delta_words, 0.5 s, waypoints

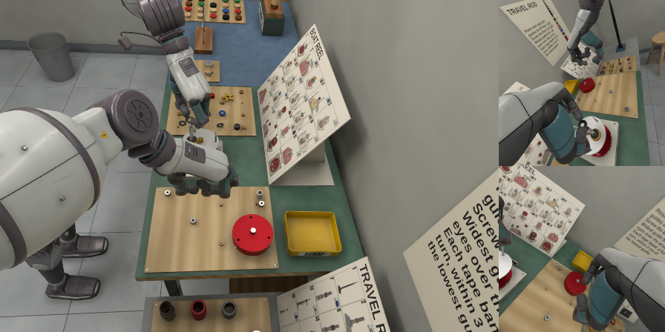R -46 559 366, 0 100 0, 100 0 6, 12, tips 24 35 133, 26 81 135, 9 54 93. L -100 569 595, -1 100 0, -69 -1 72, 6, tips 24 -38 134, 27 -75 136, 9 -55 82. Base. Camera 728, 6 78 62, 100 -8 0

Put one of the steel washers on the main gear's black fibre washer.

R down 1 open 1t500500500i500500500m500500500 L down 10 near 2 close 6t501496498i501504498m500500501 B500500500
